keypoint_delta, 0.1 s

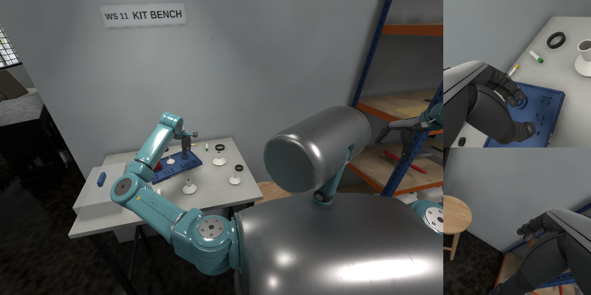R 570 393 573, 0 100 0, -7 0 100, 96, tips 15 -12 123, 21 106 124, 4 106 125. L -186 502 776, -1 100 1, 0 1 -100, 36, tips 15 -21 124, 24 -72 125, 7 -72 125. Base. Camera 616, -2 53 85, 100 4 0

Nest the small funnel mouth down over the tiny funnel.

L541501481494500500512500499t500500500i500500500m500500500 B500500500
